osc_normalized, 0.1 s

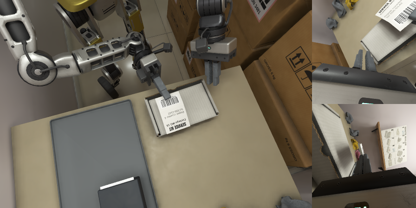R 504 -109 130, 97 -23 0, 0 0 100, 0. L 566 22 152, 60 -29 -75, -80 -23 -56, 10. Base. Camera 607 -250 642, -20 19 -96, 67 74 1

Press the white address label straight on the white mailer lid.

[-0.007, 0.054, -0.042, -0.001, 0.000, 0.009, 1.00, 0.001, -0.038, 0.010, 0.072, -0.005, -0.084, 0.87, 0.000, 0.000, 0.000]
